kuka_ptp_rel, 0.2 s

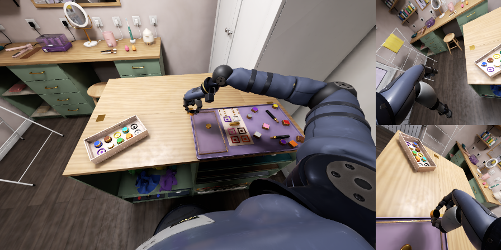R joints 77 63 -81 111 85 -53 -1, 517 -209 94, -1 0 -100, 67 74 0, 12, tips 15 27 124, 16 63 125, 6 45 62, -10 43 56, -22 41 51. L joints 86 96 -47 126 86 -94 44, 381 421 309, 0 0 -100, -97 -26 0, 96, tips 15 12 123, 21 -106 124, 4 -106 125, -13 -107 122, -28 -104 102. Torso joints 687. Camera 120 -28 532, 58 -23 -78, -37 -93 0

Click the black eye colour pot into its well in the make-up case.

R: PTP_REL {A1 0.46, A2 -7.42, A3 -0.07, A4 -1.86, A5 -4.16, A6 -1.48, A7 5.05}
R: GRIP(0.0)
